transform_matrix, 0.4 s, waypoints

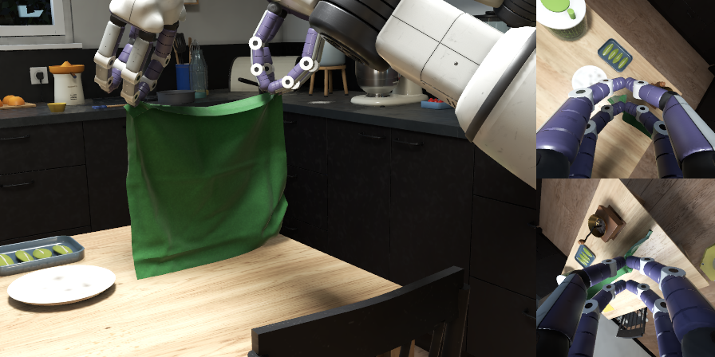R 886 -77 1127, 32 21 -92, -89 -27 -37, 0, tips 29 -11 236, 29 13 235, -29 11 236, -29 -9 236. L 1059 197 1136, 51 -7 -86, 21 -95 21, 0, tips 29 8 236, 29 -11 237, -29 -12 235, -29 8 234. Camera 131 1174 1232, 51 -83 -21, -85 -52 -2
right matrix: 0.325 -0.890 0.321 0.886 -0.940 -0.267 0.212 -0.077 -0.103 -0.370 -0.923 1.127; gripper: 0.000; thumb: 0.029 -0.011 0.236; index: 0.029 0.013 0.235; middle: -0.029 0.011 0.236; ring: -0.029 -0.009 0.236
left matrix: 0.833 0.213 0.510 1.059 0.289 -0.954 -0.074 0.197 0.472 0.209 -0.857 1.136; gripper: 0.000; thumb: 0.029 0.008 0.236; index: 0.029 -0.011 0.237; middle: -0.029 -0.012 0.235; ring: -0.029 0.008 0.234

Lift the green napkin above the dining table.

right matrix: 0.325 -0.889 0.321 0.886 -0.940 -0.267 0.212 -0.077 -0.103 -0.371 -0.923 1.127; thumb: 0.030 0.003 0.230; index: 0.029 -0.004 0.228; middle: -0.029 -0.008 0.227; ring: -0.029 0.010 0.228
left matrix: 0.833 0.213 0.511 1.059 0.290 -0.954 -0.075 0.198 0.472 0.210 -0.856 1.136; thumb: 0.029 -0.018 0.222; index: 0.029 0.028 0.216; middle: -0.029 0.023 0.217; ring: -0.029 -0.024 0.217
